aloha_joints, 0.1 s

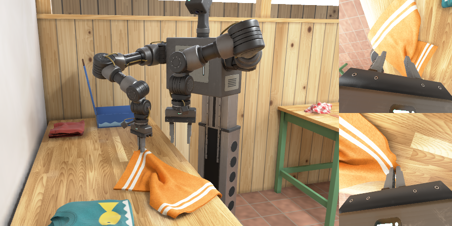R joints 85 8 -117 111 -66 -14 15, 391 -81 66, 0 -1 -100, -5 -100 1, 5. L joints 108 34 -118 116 -68 6 27, 473 245 212, 0 0 -100, 61 -79 0, 50. Torso joints 811. Base. Camera 1300 1001 590, -69 -68 -24, -70 71 0
[1.877, 0.592, -2.057, 2.022, -1.181, 0.099, 0.477, 0.45, 1.484, 0.135, -2.038, 1.946, -1.155, -0.250, 0.258, 0.05, 0.811, 0.000, 0.000, 0.000]

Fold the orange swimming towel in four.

[1.877, 0.594, -2.057, 2.022, -1.181, 0.098, 0.474, 0.45, 1.483, 0.104, -2.028, 1.910, -1.151, -0.232, 0.212, 0.03, 0.811, 0.000, 0.000, -0.032]
